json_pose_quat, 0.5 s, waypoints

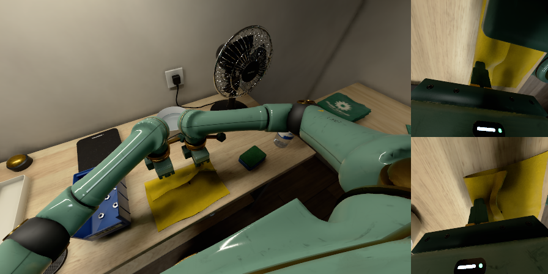R 407 -136 37, 0 0 -100, -100 0 0, 0. L 406 -20 52, 0 1 -100, -100 -1 0, 0. Base. Head -25 50. Camera 115 -33 556, 58 -27 -77, -42 -91 0
{"right": {"position": [0.407, -0.136, 0.037], "rotation": [0.003, 0.709, -0.705, 0.000], "gripper": 0.000}, "left": {"position": [0.406, -0.020, 0.052], "rotation": [0.001, -0.710, 0.705, 0.003], "gripper": 0.000}, "base": [0.000, 0.000, 0.000], "head": [-0.437, 0.871]}

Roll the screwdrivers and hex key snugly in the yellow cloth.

{"right": {"position": [0.417, -0.136, 0.035], "rotation": [0.002, 0.709, -0.706, 0.000]}, "left": {"position": [0.414, -0.020, 0.052]}}
